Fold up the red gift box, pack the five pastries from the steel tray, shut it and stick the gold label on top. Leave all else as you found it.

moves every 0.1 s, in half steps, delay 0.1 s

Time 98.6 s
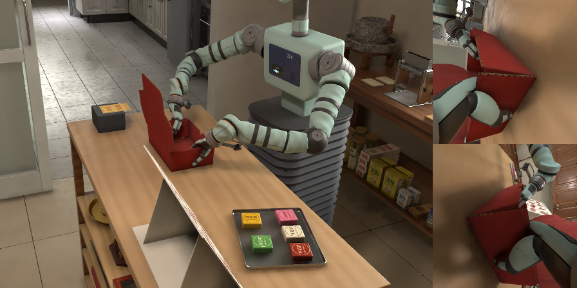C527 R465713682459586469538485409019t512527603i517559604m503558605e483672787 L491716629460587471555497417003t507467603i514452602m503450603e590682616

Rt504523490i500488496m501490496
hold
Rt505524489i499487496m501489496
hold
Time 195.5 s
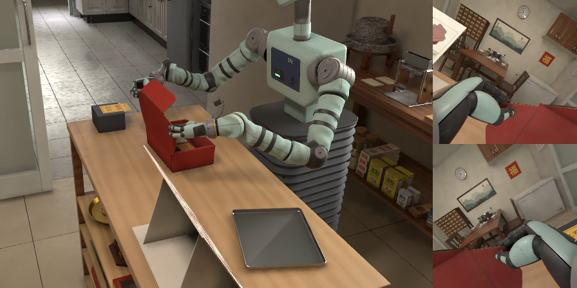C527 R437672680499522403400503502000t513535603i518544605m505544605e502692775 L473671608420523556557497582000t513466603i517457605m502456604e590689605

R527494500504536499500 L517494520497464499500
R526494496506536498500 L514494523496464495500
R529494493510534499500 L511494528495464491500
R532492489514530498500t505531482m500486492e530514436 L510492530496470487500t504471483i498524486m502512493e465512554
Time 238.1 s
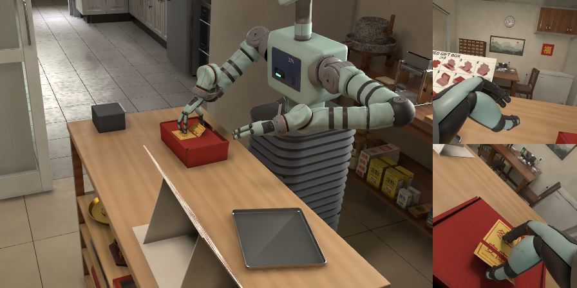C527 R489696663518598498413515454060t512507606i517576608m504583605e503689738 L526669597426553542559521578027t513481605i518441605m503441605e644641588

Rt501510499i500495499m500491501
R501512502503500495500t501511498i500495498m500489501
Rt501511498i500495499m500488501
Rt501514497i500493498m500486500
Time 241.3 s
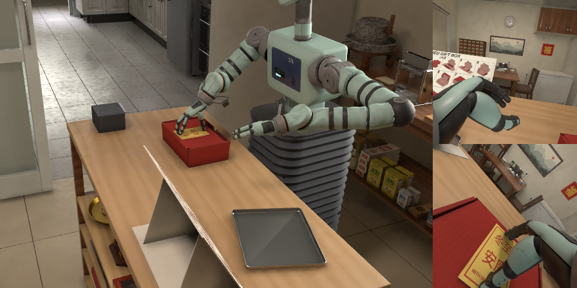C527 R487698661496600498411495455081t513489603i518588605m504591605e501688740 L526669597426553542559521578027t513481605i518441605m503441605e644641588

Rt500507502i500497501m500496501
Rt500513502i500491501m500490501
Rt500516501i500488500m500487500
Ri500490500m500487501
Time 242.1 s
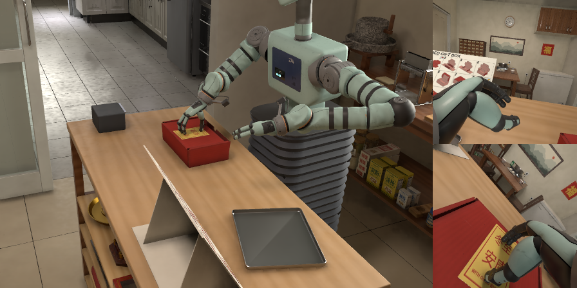C527 R487698661496600498411496455055t512504604i518569605m504573605e501688740 L526669597426553542559521578027t513481605i518441605m503441605e644641588

Rt501514500i500488500m500488500
Rt501512500i500495500m500489500
Rt501512500i500495500m500496500
R501504502t501502500i500499499m500501500
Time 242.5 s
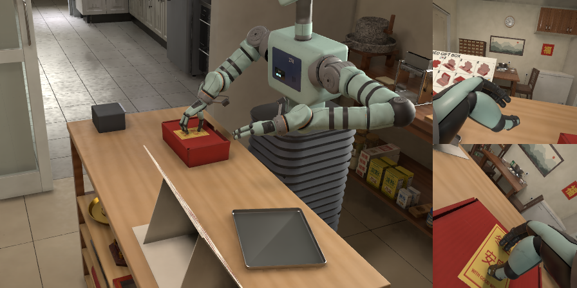C527 R487698661496600498411496454036t512511605i518561606m504559605e501688739 L526669597426553542559521578027t513481605i518441605m503441605e644641588

R499486503t501509499i500495499m500500499
R499466503t501512498i499495498m500498499
R499450504499500503500t501507499i500499500m499500500
R500446513499498503500t500499500i500505501m500503501
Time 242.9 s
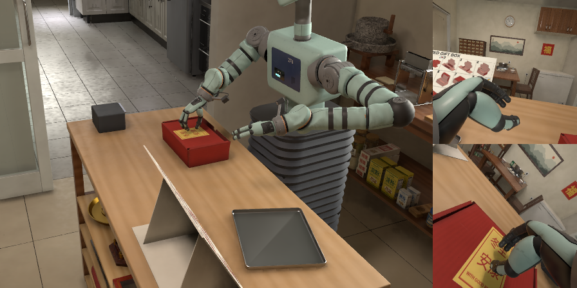C527 R486694661496600498411496455024t513521604i518555604m504558604e501687738 L526670597426553542559521578027t513481605i518441605m503441605e644641588

R491448530496492506500t500488501i500514501m500511501
R479448547492486509500t500495501i500506501m500503501
R468452563490482509500t500492500i500507500m500506500
R463454575489480512500t500498500i500501500m500501500
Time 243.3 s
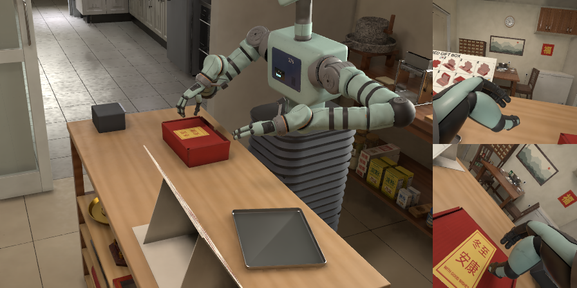C527 R483682668492599493415489448038t513514604i518565606m503565605e499686741 L526669597426553542559521578027t513481605i518441605m503441605e644641588

R462452578490478514500t500493500i500507500m500507500
R462454578489476512500t500498500i500501500m500501500
R462454578487476513500t500494500i500506500m500506500
R460454578487478513500t500498500i500502500m500502500
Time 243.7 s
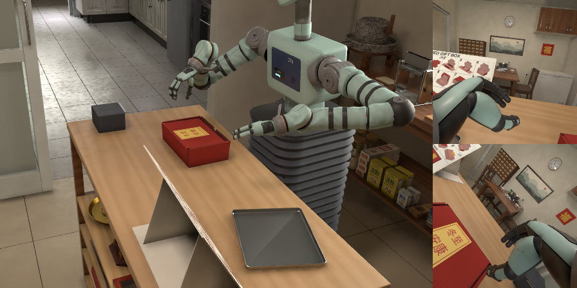C527 R474672685484597482427476435048t513509604i518569606m503569605e494684761 L526669597426553542559521577027t513481605i518441605m503441605e644641588

R461454580489478512500t500493500i500507500m500507500
R461456580490478514500t500498500i500502500m500502500
R460456578488478514500t500493500i500506500m500507500e524506562
R465458572487480513500t500489500i500510500m500510500e523508545
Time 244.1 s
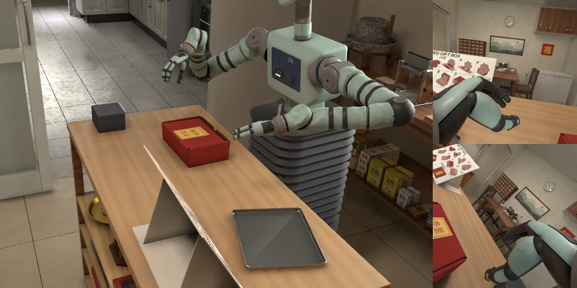C527 R465662701479593470443463427058t513504605i518575606m503575605e496682781 L526669597426553542559521577027t513481605i518441605m503441605e644641588

R479474545494488508500t500486499i500513499m500514500e512504525
R492490515499496503500i500509498
hold
hold
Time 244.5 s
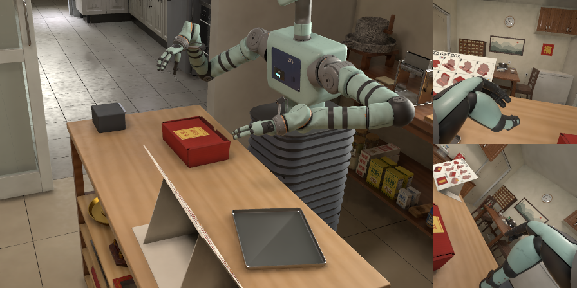C527 R461658709477591464451458424081t513491604i518587605m503588606e499683787 L526669598426553542559521577027t513481605i518441605m503441605e644641588

hold
hold
R503500501
hold
hold
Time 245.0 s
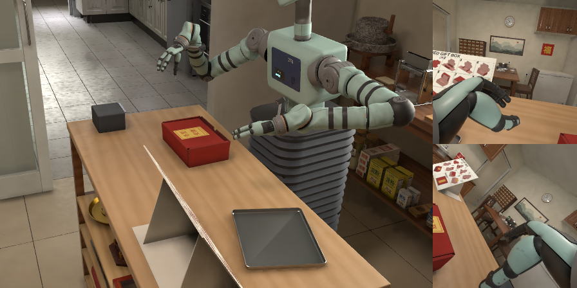C527 R461658709477591465450458424081t513490603i518585605m503589606e499683787 L526669597426553542559521578027t513481605i518441605m503441605e644641588

R503498501
hold
hold
hold
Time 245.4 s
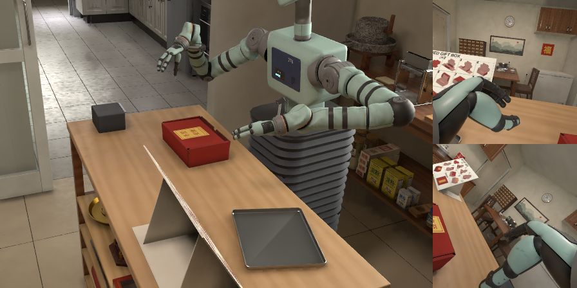C527 R461658709477591465450458424081t513490603i518585605m503589606e499683787 L526669597426553542559521578027t513481605i518441605m503441605e644641588

hold
hold
hold
hold
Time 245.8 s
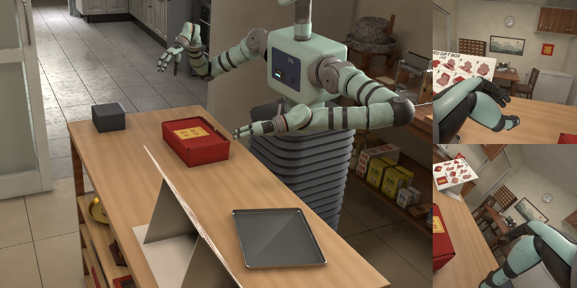C527 R461658709477591465450458424081t513490603i518585605m503589606e499683787 L526669597426553542559521578027t513481605i518441605m503441605e644641588

done
